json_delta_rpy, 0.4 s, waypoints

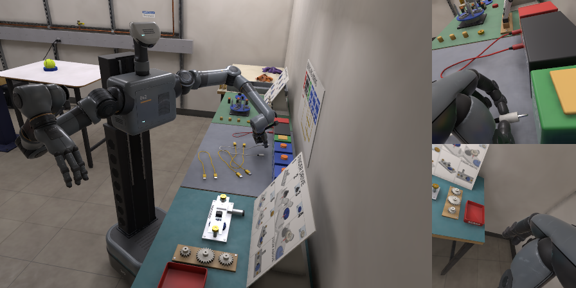R 370 -525 315, 0 0 -100, 100 0 0, 96, tips 17 -13 122, 29 106 123, 6 107 125, -18 107 121. L 457 485 33, 31 23 -92, 76 -65 9, 0, tips 18 -33 108, 25 -55 109, 6 -45 63, -14 -43 56. Base. Camera 1128 -827 789, -54 70 -46, 78 63 4

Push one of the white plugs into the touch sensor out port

{"right": {"position": {"x": 0.3, "y": 0.2, "z": 0.2}}, "left": {"position": {"x": 5.0, "y": 4.2, "z": -2.6}, "thumb": {"thumb_x": 2.5, "thumb_y": -7.3, "thumb_z": -3.0}, "index": {"index_x": -1.0, "index_y": 8.1, "index_z": -4.6}, "middle": {"middle_x": 0.0, "middle_y": 0.0, "middle_z": -0.1}, "ring": {"ring_x": 0.1, "ring_y": 0.0, "ring_z": -0.1}}, "base": {"forward": 0.1, "left": 0.0, "turn_left": 0.0}}
